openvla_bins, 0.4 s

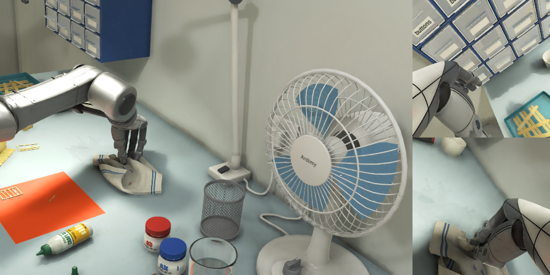R -195 47 1215, -9 88 46, 25 -43 87, 0, tips 16 38 135, 27 53 135, 9 55 136, -11 51 132. L -602 -411 1488, -10 89 44, -79 20 -58, 104, tips 9 10 133, 25 -112 135, 7 -113 135, -11 -113 131. Camera 618, 9 -89 -44

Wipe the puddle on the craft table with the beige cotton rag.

90 113 152 128 128 128 0 128 128 128 128 128 128 128 128 128 128 128 128 128 128 128 128 128 128 255 128 128 128 128 128 128 128 128 128 128 128 128
